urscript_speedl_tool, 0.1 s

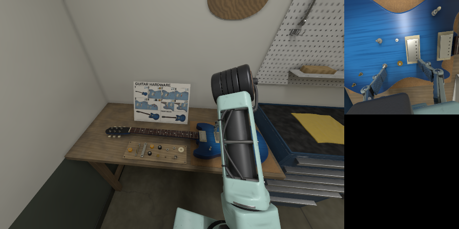R 344 610 528, 0 100 1, -100 0 -4, 105. Base. Head 15 42. Camera 687, 0 67 74, 100 0 0

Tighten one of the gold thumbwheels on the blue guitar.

speedl(in_tool([-0.004, 0.003, 0.001, -0.02, 0.01, 0.74]), a=5)
rq_move(61)
set_base([0.000, 0.000, 0.00])
set_head([0.00, 0.00])
